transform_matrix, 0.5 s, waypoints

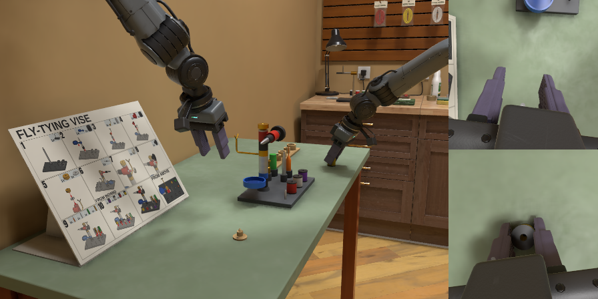R 399 -212 25, 38 27 -88, 58 -81 0, 27. L 94 298 179, 26 -33 -91, -80 -60 0, 44. Base. Camera -839 594 424, 92 -32 -24, -33 -94 -3
right matrix: 0.718 0.580 0.383 0.399 0.512 -0.814 0.274 -0.212 0.471 -0.001 -0.882 0.025; gripper: 0.027
left matrix: 0.548 -0.797 0.256 0.094 -0.723 -0.604 -0.335 0.298 0.421 -0.001 -0.907 0.179; gripper: 0.044
base: 0.000 0.000 0.000

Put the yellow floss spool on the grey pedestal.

right matrix: 0.710 0.594 0.379 0.381 0.524 -0.804 0.280 -0.193 0.471 0.000 -0.882 0.070; gripper: 0.022
